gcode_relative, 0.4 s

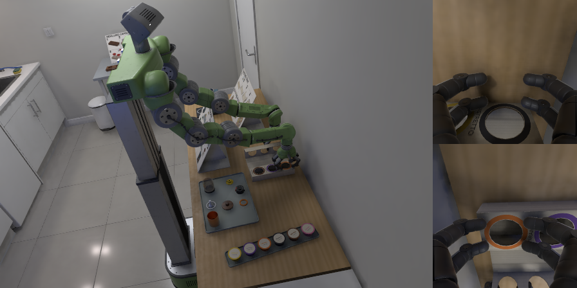R 596 -44 38, 0 9 -100, -100 -1 0, 46, tips 18 -31 131, 18 31 130, -18 31 130, -18 -31 130. L 591 157 7, 0 0 -100, 100 1 0, 46, tips 19 31 131, 18 -31 131, -18 -31 130, -18 31 131. Base. Camera 257 -1236 1203, -1 79 -61, 98 -11 -15

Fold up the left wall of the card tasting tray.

T1 G91 G1 X0.0 Y0.0 Z0.0 A0.0 B0.0 C0.0 S54.4
T2 G91 G1 X0.4 Y-11.4 Z2.1 A0.0 B0.0 C0.0 S45.8
